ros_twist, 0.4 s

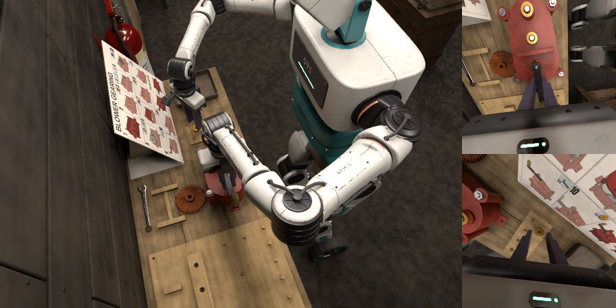R 454 -200 875, 0 0 -100, 49 -87 0, 39. L 406 105 935, 0 7 -100, -100 -1 0, 17. Base. Camera 459 559 1824, -8 -52 -85, -96 27 -7

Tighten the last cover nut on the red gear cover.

right_twist: {linear: {x: 0.000, y: 0.000, z: 0.000}, angular: {x: 0.00, y: 0.00, z: 0.00}}
right_gripper: {position: 0.039}
left_twist: {linear: {x: -0.002, y: 0.001, z: -0.018}, angular: {x: 0.00, y: 0.00, z: 0.00}}
left_gripper: {position: 0.000}
cmd_vel: {linear: {x: 0.000, y: 0.000}, angular: {z: 0.000}}
